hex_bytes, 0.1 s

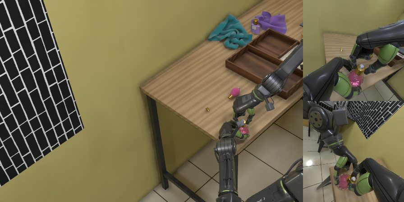R 206 1399 1289, -1 100 1, -100 -1 6, 11, tips 15 28 125, 15 65 126, 6 45 63, -10 43 56, -22 42 51. L 201 1449 1285, 66 62 42, 54 0 -84, 49, tips 16 -14 124, 24 -78 125, 6 -80 125, -10 -43 56, -22 -42 51. Base. Camera 1484, -8 69 72, 99 12 0

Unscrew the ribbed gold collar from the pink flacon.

808802806800800800FFF8067D380B7F183B80E800800800800800800800800800800800800800800800A44800800800800800800800800800800800800800800800800800800
